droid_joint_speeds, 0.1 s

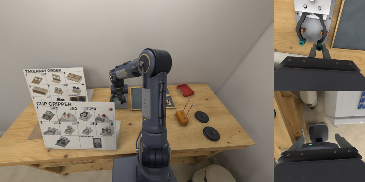R joints -39 18 -3 97 -16 78 41, 373 -49 254, 0 0 -100, 0 -100 0, 110. L joints 83 14 -37 96 22 56 -39, -83 599 99, 0 0 -100, 100 -3 0, 20. Torso joints 528. Base. Head 84 45. Camera -21 83 684, 7 70 -71, 99 -11 0

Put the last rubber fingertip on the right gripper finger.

[0.00, 0.00, 0.00, 0.00, 0.00, 0.00, 0.00, 0.00, 0.02, 0.03, 0.01, -0.02, 0.02, 0.00, -0.01, 1.00, 0.000, 0.000, 0.000, 0.00, 0.00, 0.00]
